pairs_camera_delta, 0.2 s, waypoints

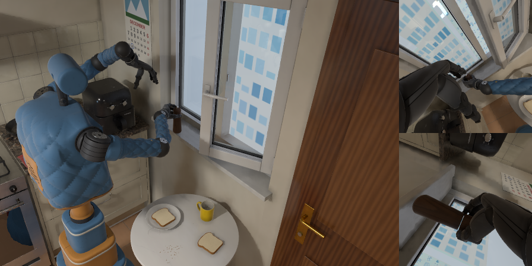R -138 -117 2048, 74 1 67, -59 -47 66, 39, tips 17 18 123, 26 74 125, 6 74 124, -15 73 121. L -269 -246 1700, -5 84 55, -75 33 -57, 96, tips 17 13 122, 29 -106 123, 6 -107 125, -18 -107 121. Camera 2221, 5 -83 -55

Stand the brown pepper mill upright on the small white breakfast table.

R: position x=+1 y=+38 z=-37 rotation rx=-0.1 ry=+0.7 rz=+0.4 grip=-15 thumb thumb_x=+2 thumb_y=+22 thumb_z=-5 index index_x=-1 index_y=-13 index_z=-3 middle middle_x=+0 middle_y=-7 middle_z=-2 ring ring_x=+0 ring_y=-3 ring_z=-1 | L: position x=+0 y=+0 z=+0 rotation rx=+0.1 ry=+0.0 rz=+0.0
